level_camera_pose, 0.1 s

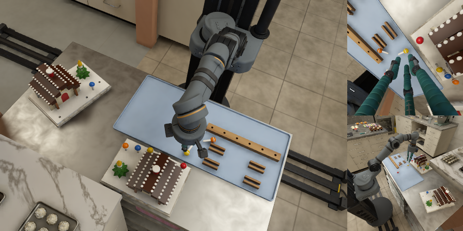R 124 906 442, 10 98 15, -34 18 -92, 27. Base. Camera 1008, 7 85 52, 100 -8 0
R531726361510598515466518408027 B500500500

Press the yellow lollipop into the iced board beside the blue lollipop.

R532732360510598515453518414027
